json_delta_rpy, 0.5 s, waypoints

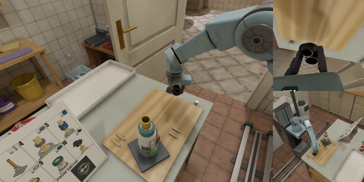R 623 -187 109, 0 0 -100, 88 48 0, 41. Camera 411 306 603, 50 -54 -68, -79 -61 -9

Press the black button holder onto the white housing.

{"arm": {"position": {"x": -16.2, "y": 42.6, "z": 63.0}, "rotation": {"roll": 0.3, "pitch": 0.3, "yaw": 33.0}, "grip": 0.44}}
